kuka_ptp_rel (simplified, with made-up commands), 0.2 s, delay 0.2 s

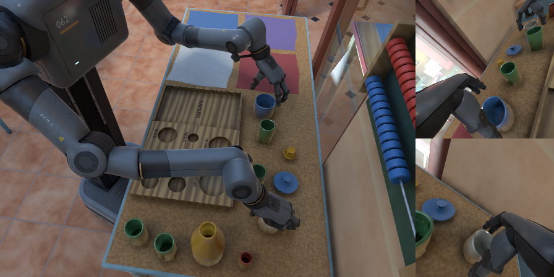R joints 44 13 -33 59 21 -55 23, 729 -84 47, 0 0 -100, 97 24 0, 86, tips 17 -5 123, 28 98 125, 6 98 125, -13 40 67. L joints 2 25 -4 115 23 -77 7, 542 303 98, -1 0 -100, -99 14 1, 96, tips 17 9 123, 29 -103 124, 6 -103 125, -13 -40 67. Torso joints 699. Base. Camera 719 -433 836, -29 51 -81, 87 49 0

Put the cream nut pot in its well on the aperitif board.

R: PTP_REL {A1 -0.02, A2 -0.04, A3 0.00, A4 -0.23, A5 0.01, A6 0.23, A7 -0.07}
R: GRIP(86.0)
L: GRIP(95.6)
